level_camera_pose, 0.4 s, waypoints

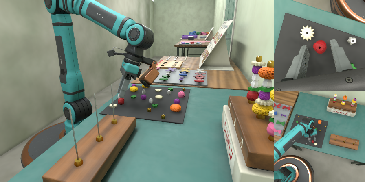R -71 244 714, -37 93 -8, -21 0 98, 40. Camera 301, -1 32 95, 100 4 0
R482561429463593492479500598040

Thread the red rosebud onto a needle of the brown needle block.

R482568428463593492478500598040
